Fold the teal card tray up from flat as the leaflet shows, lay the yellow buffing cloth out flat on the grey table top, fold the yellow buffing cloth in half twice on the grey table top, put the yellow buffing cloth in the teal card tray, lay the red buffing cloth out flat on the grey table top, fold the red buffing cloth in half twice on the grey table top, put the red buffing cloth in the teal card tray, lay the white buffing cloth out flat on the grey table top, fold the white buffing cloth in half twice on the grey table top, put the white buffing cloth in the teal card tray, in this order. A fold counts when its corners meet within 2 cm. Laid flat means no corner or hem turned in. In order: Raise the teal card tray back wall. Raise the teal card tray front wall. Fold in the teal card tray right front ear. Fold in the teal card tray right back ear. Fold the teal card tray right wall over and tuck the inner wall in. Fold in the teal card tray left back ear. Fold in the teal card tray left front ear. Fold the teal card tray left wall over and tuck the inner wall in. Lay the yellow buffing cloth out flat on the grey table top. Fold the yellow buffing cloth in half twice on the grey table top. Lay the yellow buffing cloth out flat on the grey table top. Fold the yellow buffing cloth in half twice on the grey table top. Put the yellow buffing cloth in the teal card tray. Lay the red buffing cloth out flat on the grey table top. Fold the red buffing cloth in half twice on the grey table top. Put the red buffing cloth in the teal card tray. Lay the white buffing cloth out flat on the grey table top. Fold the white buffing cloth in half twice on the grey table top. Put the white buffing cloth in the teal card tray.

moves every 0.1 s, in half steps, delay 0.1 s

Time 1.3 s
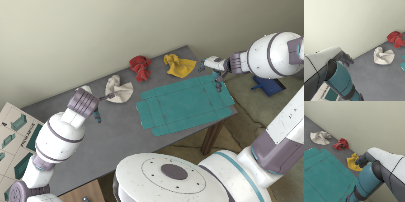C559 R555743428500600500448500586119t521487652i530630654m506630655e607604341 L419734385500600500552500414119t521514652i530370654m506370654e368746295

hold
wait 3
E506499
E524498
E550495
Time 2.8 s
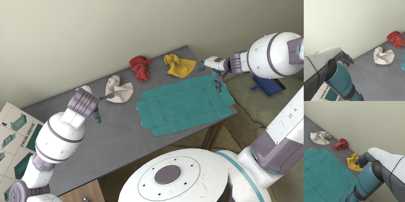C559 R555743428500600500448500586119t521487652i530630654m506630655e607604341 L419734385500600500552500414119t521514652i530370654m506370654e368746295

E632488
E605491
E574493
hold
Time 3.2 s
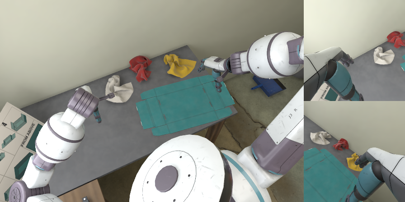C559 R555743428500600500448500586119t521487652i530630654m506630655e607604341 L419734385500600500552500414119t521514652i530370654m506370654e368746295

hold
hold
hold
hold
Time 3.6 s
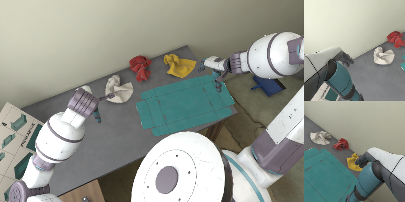C559 R555743428500600500448500586119t521487652i530630654m506630655e607604341 L419734385500600500552500414119t521514652i530370654m506370654e368746295

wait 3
B499497498
B499492496
B498487493
B497483491
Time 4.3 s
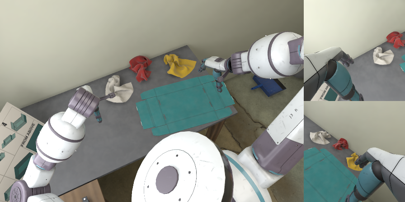C559 R557743428500600500449500586119t521487652i530630654m506630655e609604341 L421734386500600500551500414119t521513652i530370654m506370654e370746296

B495479488
B495475487
B494471485
B493468483
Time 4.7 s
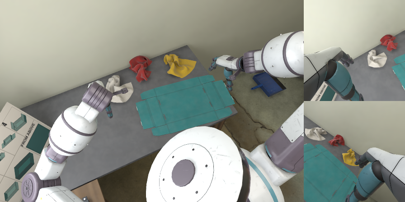C559 R571743430500600500452500587119t521487652i530630654m506630655e620604341 L434734392500600500548500413119t521514652i530370654m506370654e379746304

B493466481
B493464480
B492463479
B492462479
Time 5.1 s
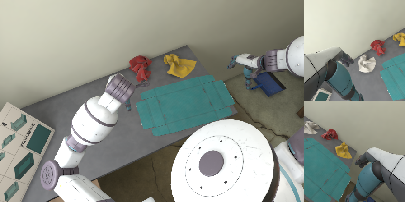C559 R595743431500600500456500590119t521487652i530630654m506630655e639604341 L456734401500600500544500410119t521514652i530370654m506370654e396746316

B492461479
B492462480
B492463480
B493465481
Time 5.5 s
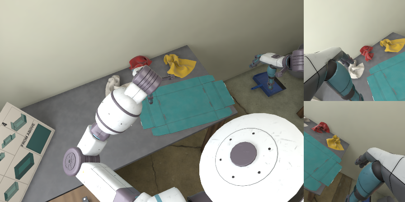C559 R622743432500600500462500592119t521487652i530630654m506630655e660604338 L481734410500600500538500408119t521513652i530370654m506370654e416746329

B493467482
B494470483
B494473485
B495476487
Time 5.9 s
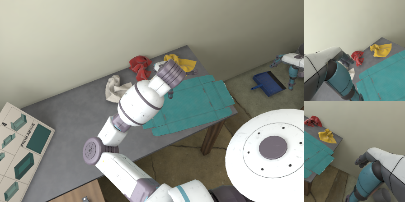C559 R645743431500600500467500594119t521487652i530630654m506630655e678604335 L503734416500600500533500406119t521514652i530370654m506370654e434746339

B496480490
B497485492
B498490494
B499495497
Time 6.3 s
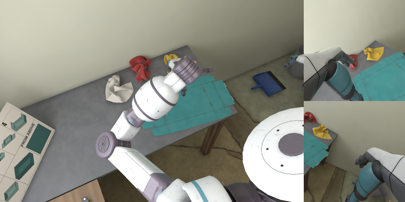C559 R659744429500600500470500595119t521487652i530630654m506630655e689604333 L517734420500600500530500405119t521514652i530370654m506370654e446746344

hold
hold
hold
hold
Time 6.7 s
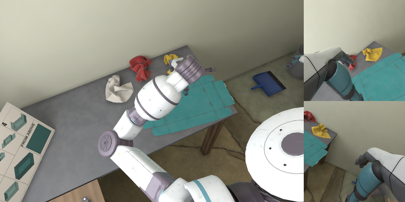C559 R661743429500600500470500596119t521487652i530630654m506630655e690604333 L519734420500600500530500404119t521514652i530370654m506370654e447746345

hold
E499501
E483504
E453509
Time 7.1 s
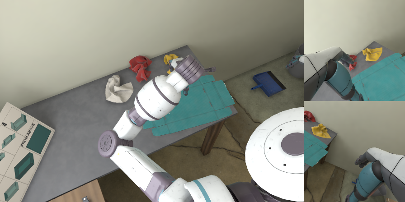C559 R661743429500600500470500596119t521487652i530630654m506630655e690604333 L519734420500600500530500404119t521514652i530370654m506370654e447746345

E418515
E388521
E373524
E375524
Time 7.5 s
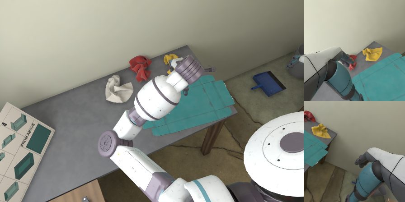C559 R661743429500600500470500596119t521487652i530630654m506630655e690604333 L519734420500600500530500404119t521513652i530370654m506370654e447746345

E395520
E429513
hold
hold
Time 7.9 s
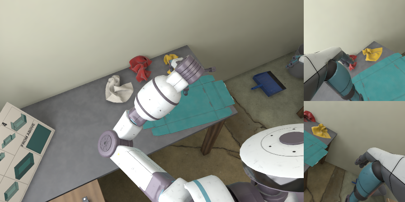C559 R661743429500600500470500596119t521487652i530630654m506630655e690604333 L519734420500600500530500404119t521513652i530370654m506370654e447746345

hold
hold
hold
hold
L497512501500506500500t500499500i500501500m500501500e487498488
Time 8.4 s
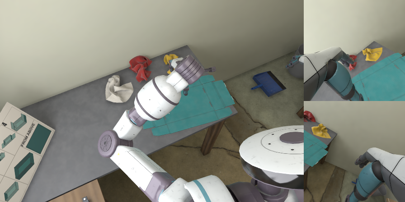C559 R661743429500600500470500596119t521487652i530630654m506630655e690604333 L519734420500600500530500404119t521514652i530370654m506370654e447746345

L497526503500514500500t500497501i500502501e473496473
L492540504500524500500t500488503i500508502m500506500e459492458
L490550505500532500500t500496501i500504501m500502500e452492447
L487556507501534498500i500502500m500503500
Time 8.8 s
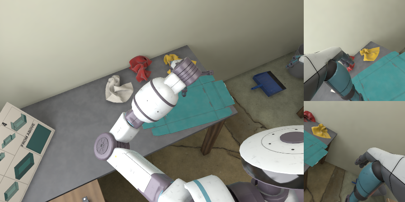C559 R661743429500600500470500596119t521487652i530630654m506630655e691604333 L518740421499600500517500401111t522506654i530376655m506374654e440744338

L488558505501534498500t499500500i500501500m500501500e469518446
L490560505501534498500t500491502i500505501m500504500
L491558508501534498500t500498500i500502500m500503500
L491558508501534498500t500500499i500502499m500505500
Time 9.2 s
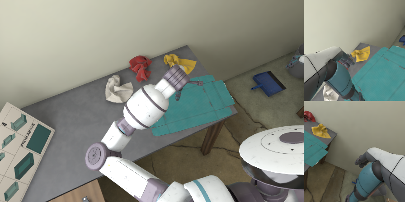C559 R661743429500600500470500596119t521487652i530630654m506630655e690604333 L516750422499600500496500400107t521505654i530378655m506375654e435747330

L491558508501534498500t500502498i500501499m500505500
L491560508501534498500t500499499i500503499m500505500
L489560507501532498500t500496500i500505500m500505500
L492558506501532498500t500495500i500505500m500505500
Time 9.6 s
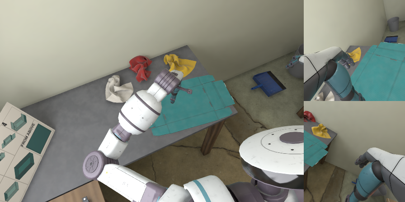C559 R661743429500600500470500596119t521487652i530630654m506630655e690604333 L514764424500600500468500405100t521503653i530383654m506382654e433752321

L494558506500534500500t500494501i500504501m500502500
L496556507500534500500t500486501i500509501m500504500e497508484
L494556506501534498500t500499500i500503500m500503500
L491558508501532498500t500500499i500502499m500505500
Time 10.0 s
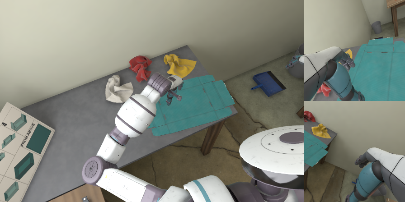C559 R661743429500600500470500596119t521487652i530630654m506630655e690604333 L513774425499600500448500414086t521495654i530389655m506386654e432754318

L489558509500532500500t500501499i500502499m500505500
L489558509500534500500t500498500i500504500m500505500
L489558509500534500500t500496500i500504500m500505500
L491558508500532500500t500496500i500504500m500504500
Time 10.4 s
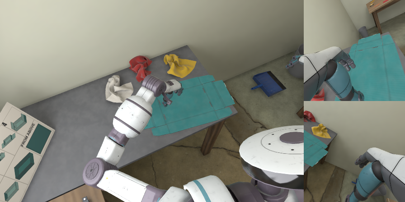C559 R661743429500600500470500596119t521487652i530630654m506630655e691604333 L511786427500600500429500430080t521493653i530393654m506392654e433757317

L491554508500532500500t500496500i500504500m500505500
L491554508500534500500t500496500i500504500m500504500
L489554507500532500500t500496500i500504500m500504500
L492544506498526499500t500496500
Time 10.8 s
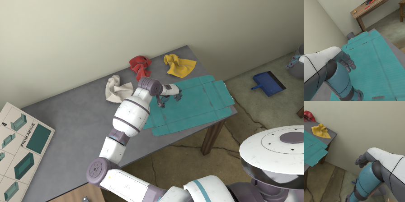C559 R661743429500600500470500596119t521487652i530630654m506630655e691604333 L509798429500600500414500449070t521488653i530398655m506398654e436760319

L496530505498520499500t500500499i500501500m500501500
L499514504t500496500i500504500m500502500
Lt500499500i500501500m500501500
Lt500498500
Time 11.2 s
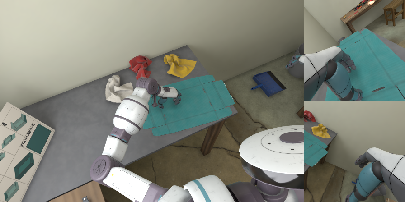C559 R661743429500600500470500596119t521487652i530630654m506630655e691604333 L508805430501600500407500462064t521485653i530402655m506401654e439762321

Li500498500m500499500
hold
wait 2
L498502499
hold
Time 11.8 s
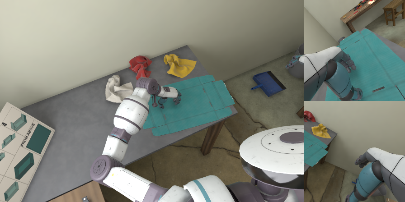C559 R661743429500600500470500596119t521487652i530630654m506630655e691604333 L508805430500600500407500462062t522483653i530401654m506400654e439762321

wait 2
L502500501
L506502502
L510506503
L511508504
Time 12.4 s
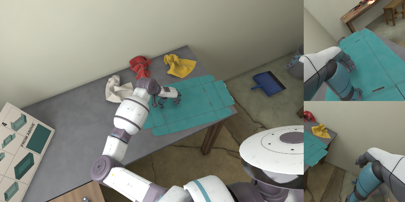C559 R661743429500600500470500596119t521487652i530630654m506630655e691604333 L508806430500600500407500462062t522483653i530401654m506400654e439762322

L511508504502502501500
L510506503
L508506502e500496506
L507506504
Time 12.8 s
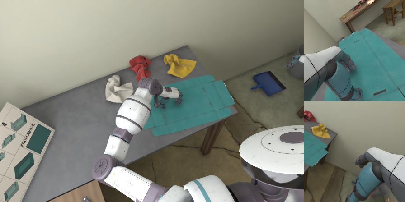C559 R661743429500600500470500596119t521487652i530630654m506630655e690604333 L511807430500600500407500463062t522483653i530401654m506400654e440763322

L507506504
L509506505
L506506502
L502506501
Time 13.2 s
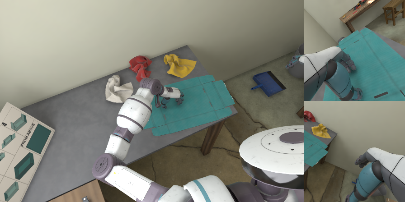C559 R661743429500600500470500596119t521487652i530630654m506630655e690604333 L512809431500600500407500463062t522483653i530401654m506400654e441763323

L500508500
L500508500
L501506498
L503506499
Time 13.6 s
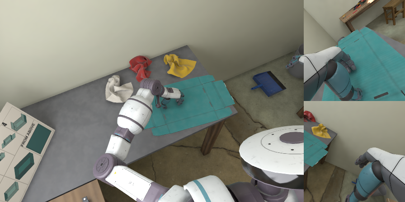C559 R661743429500600500470500596119t521487652i530630654m506630655e690604333 L512810431500600500407500463062t522483653i530401654m506400654e441763323

L502506501
L500500500
hold
hold
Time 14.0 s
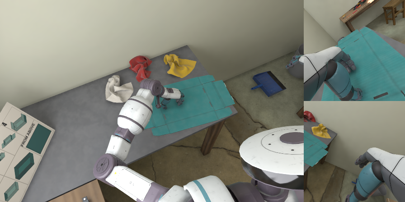C559 R661743429500600500470500596119t521487652i530630654m506630655e690604333 L513811431500600501407500463062t522484653i530401654m506401654e441764323

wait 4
L500504500
L500510500
L500514500
hold
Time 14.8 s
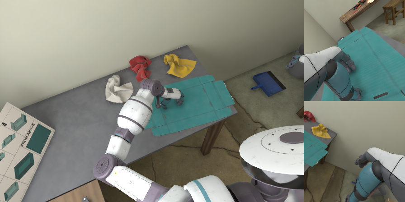C559 R661743429500600500470500596119t521487652i530630654m506630655e690604333 L513811431500600501407500463062t522484653i530401654m506401654e441764323

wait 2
L498512499
hold
Lt499499501
Lm499500500
Lt499499501i500499501
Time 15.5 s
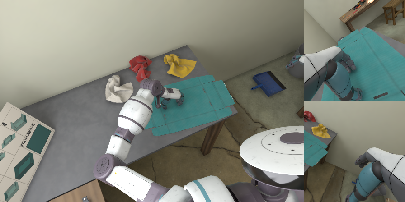C559 R661743429500600500470500596119t521487652i530630654m506630655e690604333 L513811431500600501407500463062t522484653i530401654m506401654e441764323

hold
hold
Lm501500500
R501502503
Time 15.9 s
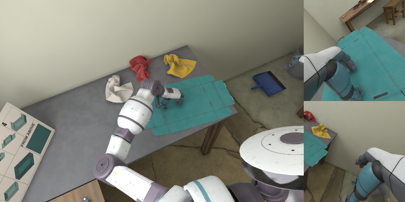C559 R661743429500600500470500596119t521487652i530630654m506630655e690604333 L512810431500600501407500463062t522483654i530401655m505401654e441764323

R503502505 Lt499500499
R506502506502502501500 Li500499499
R508502509
R510502509502502501500
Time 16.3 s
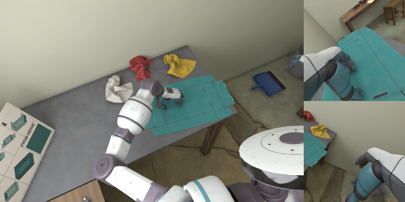C559 R662743430500600501471499596119t521487652i530630654m506630655e693605332 L512811431500600500407500463062t521483653i530400654m506401654e441764323

R512504510502502501500
R513504512504502501500
R515504513504504501500
R517506514504504501500
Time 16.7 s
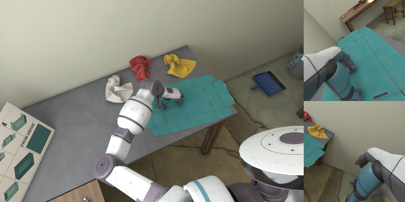C559 R664744432499600503473497596119t521487652i530630654m506630655e697608331 L512811431500600501407500463062t521483653i530400654m506401654e441764323

R519508514504504501500 Li501500501
R518508516504504501500 Lm499500501
R519510519504504501500 Lt499499501
R521510519504504501500 L500514500
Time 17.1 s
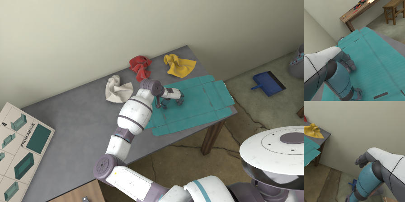C559 R668745434498600506476494597119t521487652i530630654m506630655e704614330 L512811431500600501407501463062t521483653i530401655m506401655e441764323

R521514519504506501500e551548491
R521516521504506501500 L500514500i500499500
R523520522503506503500 L500512500m500500499
R522520524503506503500e555564490
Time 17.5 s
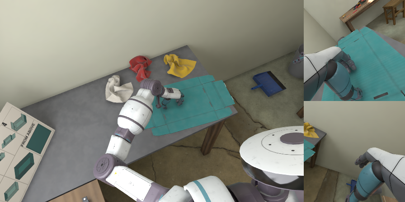C559 R674749439496600509480491598119t521487652i530630654m506630655e715624329 L513810431500600501407500463062t521483654i530401655m505401655e441764323

R518522522504506501500
R518526522504506501500 Lt499499499i499499500
R518528524503508503500e551574497
R513532527503508503500
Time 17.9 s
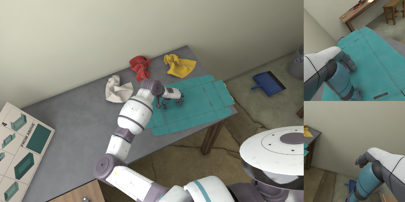C559 R677753443495599511484489598119t521487652i530630654m506630655e724635328 L513811431500600501407500463062t521484653i530401655m505401654e441764324

R511534526503506503500e547584502 Lt500499500
R506536527503506503500e543588503
R502538528501506503500e539592508 L499514502
R499542529501506503500e534592513
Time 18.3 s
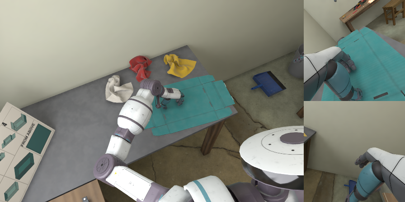C559 R679760448493599513489487599119t521487652i530630654m506630655e733651328 L513811431500600501407501463062t521484653i530401655m505401654e441764323

R492542531499504502500e529592515
R489546530499504502500e524596518 L498512499
R482544532499504502500e519596521
R475544532499504502500e513596525
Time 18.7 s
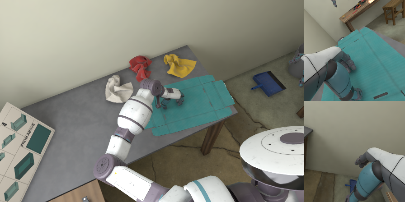C559 R678769454492599512493487599119t521487652i530630654m506630655e739671331 L513811431500600501407500463062t521483653i530401655m505401654e441764323

R471546533499504502500 Li500499500
R465546533497502503500
R458546533497502503500
R450542533497502501500 L499514502
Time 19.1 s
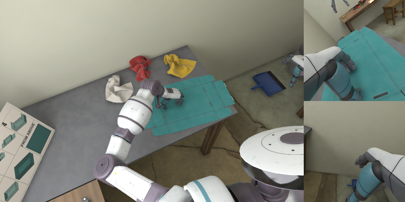C559 R671778461489599511495489599119t521487652i530630654m506630655e741690338 L512811431500600501407500463062t521483653i530401655m505401654e441764323

R444540533497500501500
R437538533497498501500e478590543 L500512500
R433538534496498501500
R422532536497498501500
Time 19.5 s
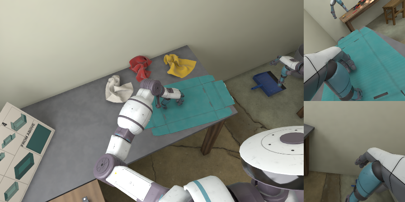C559 R660786467488599508495491600119t521486652i530630654m506630655e738710346 L513811431500600500407500463062t521484653i530401654m505401654e441764323

R417532533496496501500
R420528529496496501500e454568553
R414522528496496501500 Lt500498500
R411516524496496499500
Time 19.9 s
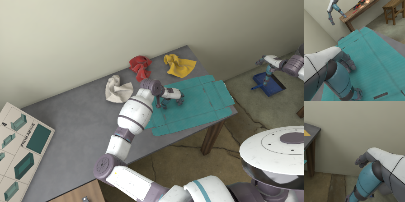C559 R642792474487599504493495600119t521486652i530630654m506630655e729727357 L513811431500600500407500463062t521484653i530401654m505401654e441764323

R407516521496494499500 L498514499
R405510523498494499500
R404506520496492499500
R405502516497492497500
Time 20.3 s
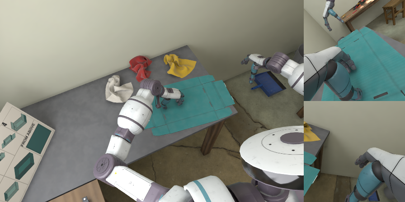C559 R623795478487599501489498599119t521486652i530630654m506630655e717740368 L512811431500600501407500463062t521483653i530401654m505401654e441764323

R405498514497492497500
R404498512497494497500 Lt500499501
R407494511499494497500
R410492507499492497500 Li499500500
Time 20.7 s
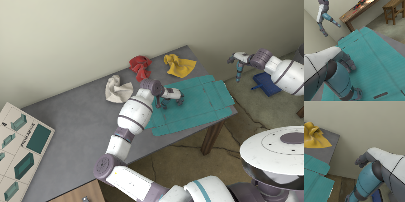C559 R603794481489599497483501599119t521486652i530630654m506630655e703748379 L512811431500600500407500463062t521483653i530400655m505401654e441764323

R415490505497492497500 L500514500
R415488503497494495500
R418488502497494495500
R423488499497494495500 Lt501499500
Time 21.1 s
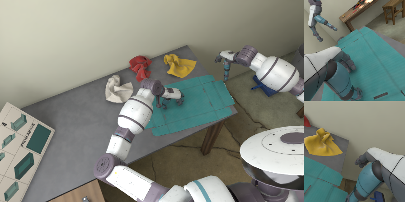C559 R583791481492600494478504597119t521486652i530630654m506630655e685753390 L513811431499600500407500463062t521483654i529401654m505401654e441763324

R427486498499496496500
R432486496499496496500 Lt501499499
R436486497497496495500
R441488494497496495500
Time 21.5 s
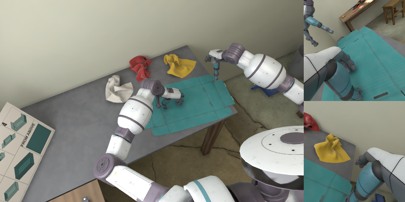C559 R571788480495600493475505597119t521486652i530630654m506630655e676754395 L513811431500600500407500463062t521483653i529401654m505401654e441763324

R445488493499496496500 Li500500501
R452488493499496496500 L500512500
R455488496499498496500
R461488496499498496500
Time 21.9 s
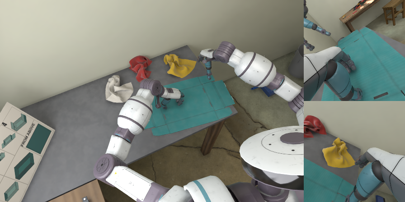C559 R560786479499600492473507596119t521486652i530630654m506630655e666754399 L513811431501600501407501463062t521483653i530401655m505401654e441764323

R464492495e465504510 Li500499500
R470492495501498498500
R475494494501498498500
R482494498499498497500 Lt500499501
